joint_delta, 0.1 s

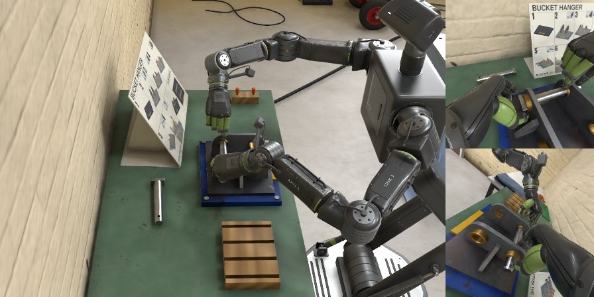R joints 86 21 -79 62 118 -69 -55, 560 -6 964, -1 14 -99, -2 99 14, 16, tips 15 26 124, 15 70 125, 6 43 74, -10 40 66, -22 39 59. L joints 63 51 -59 103 66 -53 61, 558 138 939, 1 -58 -82, -100 -2 0, 22, tips 14 -21 124, 14 -72 125, 6 -45 63, -10 -43 56, -22 -42 50. Torso joints 367. Base. Camera 646 1501 2072, -4 -79 -61, -100 3 3

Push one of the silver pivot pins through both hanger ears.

R500501500500500500500503t500498500i500502500m500500501r500500500l500500500 L500499499502498499503485t505470491i505530490m500500500r500500500l501500500 B500500500
